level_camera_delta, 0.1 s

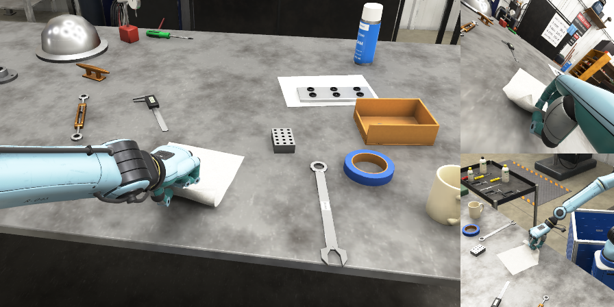R -119 573 673, 9 97 24, 34 -26 91, 0, tips 21 45 128, 23 61 130, 8 53 75, -12 51 67, -26 50 60. Camera 1500, 0 58 82, 100 0 0

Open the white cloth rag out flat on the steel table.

R500498500500500500505t499487499i498517500m500500507r500499506l501498508
